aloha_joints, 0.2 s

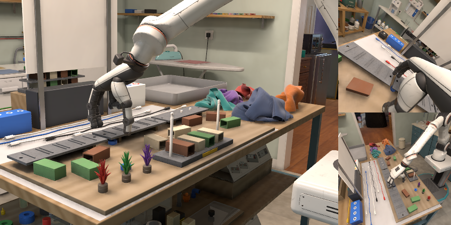R joints -19 26 97 -34 28 33, 716 205 936, -1 0 -100, 100 1 -1, 101, tips 21 6 177, 34 127 178, 9 128 178, -14 57 94, -30 56 84. Torso joints 499. Base. Camera -74 975 1233, 59 -78 -23, -79 -61 3
[-0.332, 0.452, 1.695, -0.592, 0.495, 0.568, 0.74, 0.021, 0.006, 0.177, 0.034, 0.127, 0.178, 0.009, 0.128, 0.178, -0.014, 0.057, 0.094, -0.030, 0.056, 0.084, 0.499, 0.000, 0.000, 0.000]

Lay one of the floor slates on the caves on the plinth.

[-0.388, 0.564, 1.532, -0.651, 0.559, 0.632, 0.74, 0.021, 0.005, 0.177, 0.034, 0.127, 0.178, 0.009, 0.128, 0.178, -0.014, 0.057, 0.093, -0.030, 0.056, 0.084, 0.499, 0.000, 0.000, 0.000]
